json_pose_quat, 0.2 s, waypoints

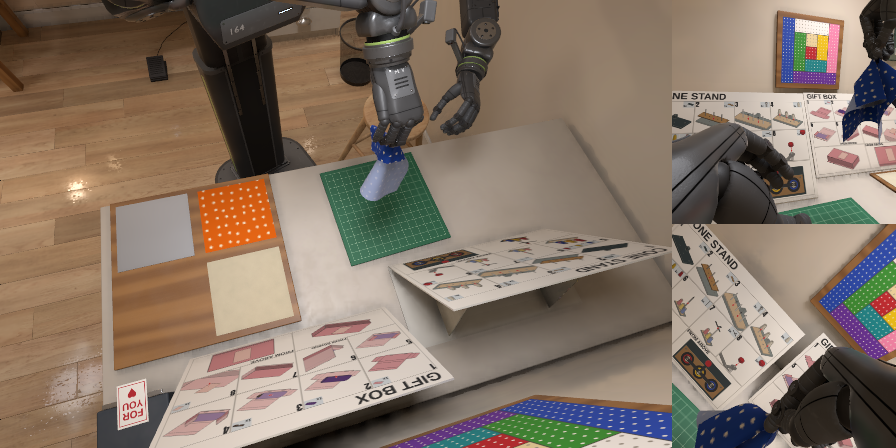R 550 0 1192, 0 0 -100, 98 -21 0, 0, tips 12 43 101, 17 32 101, 2 41 105, -10 38 102, -23 40 92. L 503 207 1046, 3 -79 -62, -91 23 -34, 31, tips 13 -18 104, 18 -61 105, 3 -61 105, -10 -62 102, -23 -64 92. Base. Camera 766 -301 1633, -29 28 -91, 57 82 6
{"right": {"position": [0.550, 0.000, 1.192], "rotation": [0.001, -0.777, -0.629, -0.001], "gripper": 0.000, "thumb": [0.012, 0.043, 0.101], "index": [0.017, 0.032, 0.101], "middle": [0.002, 0.041, 0.105], "ring": [-0.010, 0.038, 0.102], "little": [-0.023, 0.040, 0.092]}, "left": {"position": [0.503, 0.207, 1.046], "rotation": [0.227, 0.493, -0.752, 0.374], "gripper": 0.031, "thumb": [0.013, -0.018, 0.104], "index": [0.018, -0.061, 0.105], "middle": [0.003, -0.061, 0.105], "ring": [-0.010, -0.062, 0.102], "little": [-0.023, -0.064, 0.092]}, "base": [0.000, 0.000, 0.000]}

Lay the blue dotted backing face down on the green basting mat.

{"right": {"position": [0.551, 0.000, 1.192], "thumb": [0.020, 0.076, 0.074], "index": [0.014, 0.015, 0.089], "middle": [0.004, 0.027, 0.097], "little": [-0.023, 0.041, 0.092]}, "left": {"position": [0.504, 0.183, 1.046], "rotation": [0.264, 0.532, -0.676, 0.437], "thumb": [0.013, -0.017, 0.104], "index": [0.018, -0.061, 0.106], "middle": [0.003, -0.062, 0.105], "little": [-0.023, -0.063, 0.092]}}
